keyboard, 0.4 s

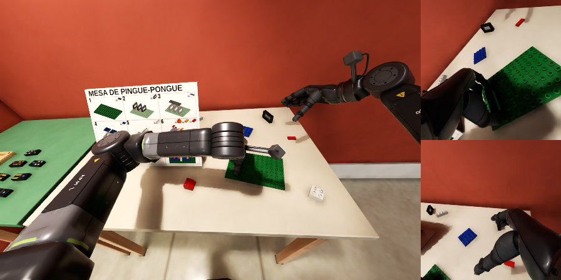R 265 288 452, -70 71 5, 8 0 100, 96, tips 15 -12 123, 21 106 124, 4 106 125, -13 107 122, -28 104 102. L 63 399 309, -1 100 0, -31 0 -95, 39, tips 15 -8 125, 14 -79 125, 6 -45 63, -10 -43 56, -22 -42 51. Base. Head 20 28. Camera 433, -6 67 74, 100 9 0

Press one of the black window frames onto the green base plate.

L> f5 k2 x15
